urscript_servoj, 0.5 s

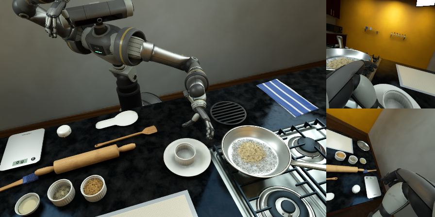R joints 150 9 -66 95 -82 114 -91, 426 71 460, 0 0 -100, 100 0 0, 81, tips 13 -10 103, 18 89 104, 3 89 105, -11 90 102, -24 88 86. L joints -36 44 65 109 53 -31 75, 413 662 108, 83 -12 -55, -24 -96 -16, 81, tips 12 29 91, 18 -102 96, 3 -102 97, -11 -102 95, -23 -95 81. Torso joints 205. Camera 1026 904 809, -64 -41 -65, -49 87 -6
servoj([2.6100, 0.1526, -1.1480, 1.6514, -1.4369, 1.9966, -1.5949]) # right
rq_move(0) # right
set_thumb([0.013, -0.010, 0.103]) # right
set_index([0.018, 0.089, 0.104]) # right
set_middle([0.003, 0.089, 0.105]) # right
set_ring([-0.011, 0.090, 0.102]) # right
set_little([-0.024, 0.088, 0.086]) # right
servoj([-0.6352, 0.7716, 1.1406, 1.8980, 0.9312, -0.5325, 1.3103]) # left
rq_move(0) # left
set_thumb([0.012, 0.029, 0.091]) # left
set_index([0.018, -0.102, 0.096]) # left
set_middle([0.003, -0.102, 0.097]) # left
set_ring([-0.011, -0.102, 0.095]) # left
set_little([-0.023, -0.095, 0.081]) # left
set_torso([0.205])

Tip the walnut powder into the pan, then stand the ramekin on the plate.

servoj([2.6029, 0.1524, -1.1465, 1.6543, -1.4406, 1.9973, -1.5936]) # right
servoj([-0.7662, 0.7435, 1.2770, 1.9203, 1.0943, -0.5281, 1.2248]) # left
set_thumb([0.013, 0.027, 0.093]) # left
set_index([0.018, -0.104, 0.094]) # left
set_middle([0.003, -0.105, 0.096]) # left
set_ring([-0.011, -0.106, 0.093]) # left
set_little([-0.025, -0.101, 0.074]) # left
set_torso([0.206])
